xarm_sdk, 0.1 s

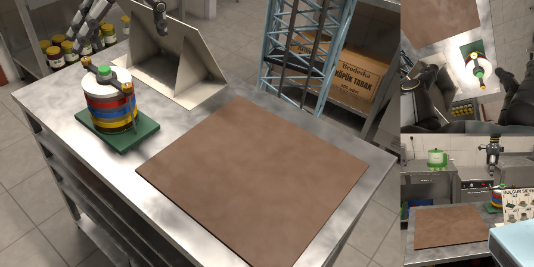R 803 -145 328, 1 0 -100, 86 -51 0, 131, tips 0 -78 176, 30 125 157, 0 76 179, -30 125 157. Base. Camera 1326 393 718, -60 -40 -69, -55 84 -1
arm.set_servo_cartesian([802.6, -144.8, 327.5, 179.7, -0.1, 59.5])
arm.set_gripper_position(732)
arm.move_thumb(0.0, -78.3, 176.1)
arm.move_index(30.3, 124.5, 156.7)
arm.move_middle(0.0, 76.2, 178.6)
arm.move_ring(-30.3, 124.6, 156.7)
base.move(0.0, 0.0, 0.0)

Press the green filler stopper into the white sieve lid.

arm.set_servo_cartesian([799.2, -95.0, 336.1, 179.9, -0.2, 59.6])
arm.set_gripper_position(846)
arm.move_thumb(0.0, -89.8, 176.1)
arm.move_index(30.3, 123.9, 157.4)
arm.move_middle(0.0, 87.8, 178.6)
arm.move_ring(-30.3, 124.0, 157.4)
